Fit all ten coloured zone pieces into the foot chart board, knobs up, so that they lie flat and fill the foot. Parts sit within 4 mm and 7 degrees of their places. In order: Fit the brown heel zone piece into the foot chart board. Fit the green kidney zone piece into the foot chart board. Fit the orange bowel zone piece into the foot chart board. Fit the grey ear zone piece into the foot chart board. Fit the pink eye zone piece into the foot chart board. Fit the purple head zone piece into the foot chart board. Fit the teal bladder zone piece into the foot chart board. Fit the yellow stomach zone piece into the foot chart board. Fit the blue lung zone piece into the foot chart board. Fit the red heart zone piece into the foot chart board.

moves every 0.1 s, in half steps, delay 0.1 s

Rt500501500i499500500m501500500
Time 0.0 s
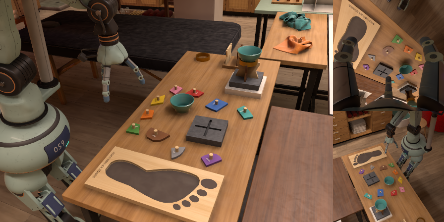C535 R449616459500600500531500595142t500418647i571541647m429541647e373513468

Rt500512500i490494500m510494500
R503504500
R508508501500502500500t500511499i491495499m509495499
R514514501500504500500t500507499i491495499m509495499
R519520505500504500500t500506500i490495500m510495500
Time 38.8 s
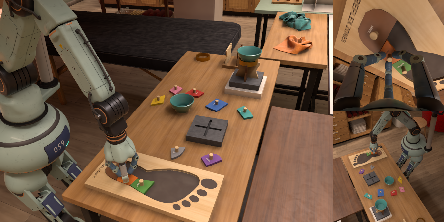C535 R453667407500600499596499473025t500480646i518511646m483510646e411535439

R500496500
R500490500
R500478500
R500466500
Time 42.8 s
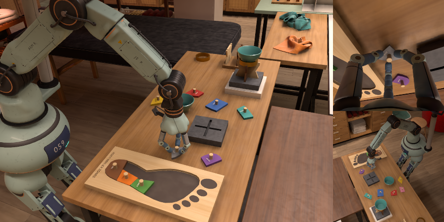C535 R494670438500600500596500527028t500478646i519511647m481511647e431550453

Rt500505500i496497500m505497500
hold
Rt500505500i495497500m505497500
Rt500505500i495497500m505497500
Rt500505500i495498500m505497500
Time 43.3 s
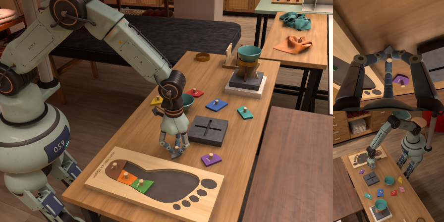C535 R494670438500600500596500527017t500484647i514508647m486508647e431550453

Rt500505500i495497500m505497500
Rt500505500i495497499m506497499
Rt500501500i498499499m502499499
Rt500506497i491495495m509495495
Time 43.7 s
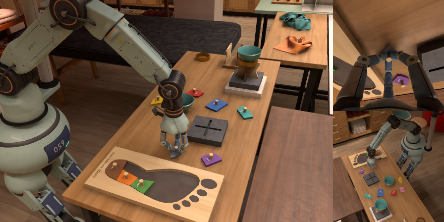C535 R494670438500600500596500527009t500488647i512506647m489506648e431550453

Rt500511493i484491490m516491489
Rt500516491i479488486m521488485
hold
Rt500514492i480489487m520489487
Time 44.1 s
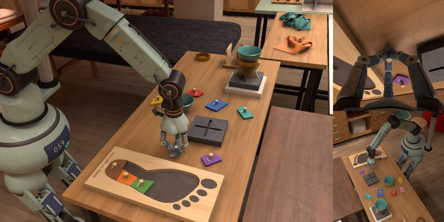C535 R494670438500600500596500527006t500490646i510505646m490505646e431550453

hold
hold
hold
R500496500
R499488498
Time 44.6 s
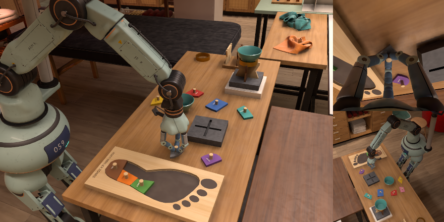C535 R494670438500600500596500527006t500490646i510505646m490505646e431550453

R499476498
R500466500500502500500
R500452497500508500500
R497442490500514500500
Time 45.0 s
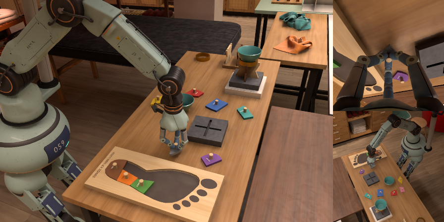C535 R494664438500600500597500526006t500490646i510505646m490505646e428546454

R494450471500516500500
R491464452500516500500
R494480440500518500500
R496490433500518500500
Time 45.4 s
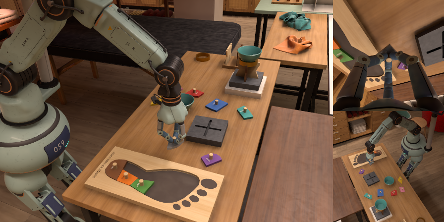C535 R493654430500600500599500514006t500490646i510505646m490505646e424543451

R496496433500518500500
R496498433500518500500
R495500431499518498500
R494500427499518498500
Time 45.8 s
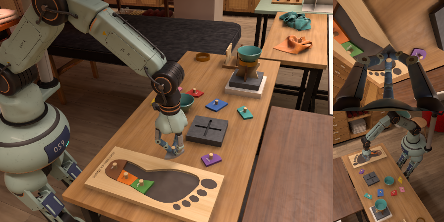C535 R492653415500600500600500500006t500490646i510505646m490505646e424545444

R493500430500518500500
R495502431500518500500
R495506431499518498500
R492512434499516498500
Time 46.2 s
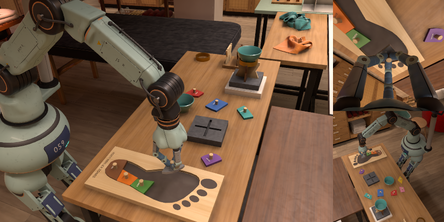C535 R491654400501600500599499487006t500490646i510505646m490505646e424549436

R494522443499516498500
R496534451500516500500
R497538469500510500500
R498536486
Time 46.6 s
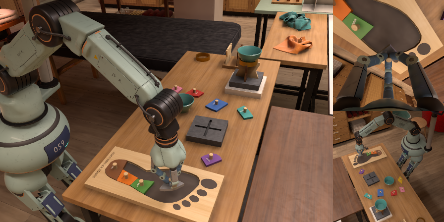C535 R489659388501600500597499475006t500490646i510505646m490505646e426556430

R499524496
R499514498
Ri480490487m520490487
hold
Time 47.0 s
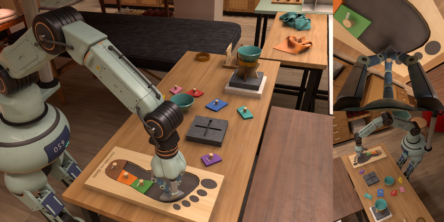C535 R489664387501600500597499475006t500490646i510505646m490505646e427557429

hold
R501500502499500498500
R501504504
R501506504499500498500
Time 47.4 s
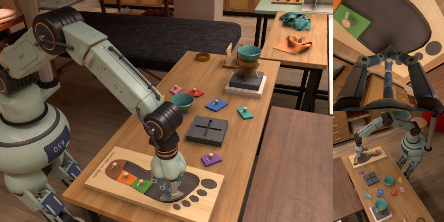C535 R489664387502600500597498475006t500490646i510506646m490505646e426557430

R501508502
R502508499
R502510499
R502508499
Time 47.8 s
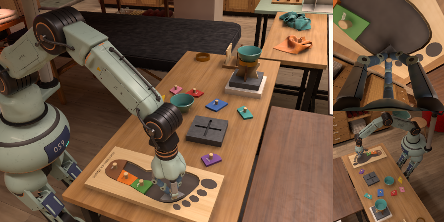C535 R490666388502600499597498475006t500490646i510506646m490505646e427558429

R502504499
R502502499
R502502499
hold
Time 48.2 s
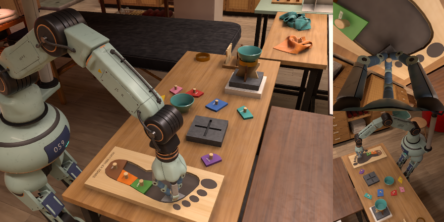C535 R490667387502600499597497475006t500490646i510506646m490505646e427559429

hold
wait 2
R499502498502498499500
hold
R500500500500498500500m520491487
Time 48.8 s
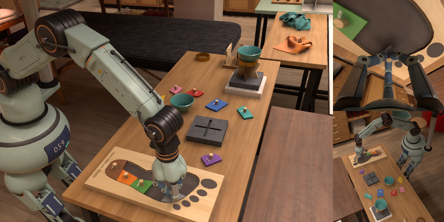C535 R490667387503600500597497476006t500490646i510506646m490505646e427559429

hold
R500500500
hold
R497500500
R497500500
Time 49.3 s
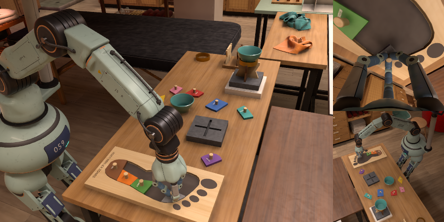C535 R490667387503600500597497476006t500490645i510506646m490505646e427559429

hold
hold
Rt500507497i489495494m511495495
Rt500499500i499500500m501500500
Rt500498500i502501500m498501500
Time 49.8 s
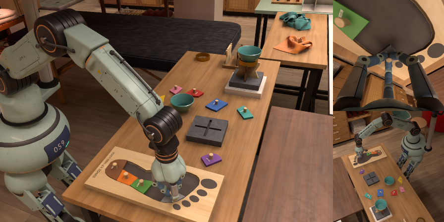C535 R490667387503600500597497476007t500489646i511506647m490506647e427559429

Rt500496500i503502500m497502500
Rt500491500i508504499m492505499
Rt500490500i508505499m491505499
Rt500493500i506503500m494504500
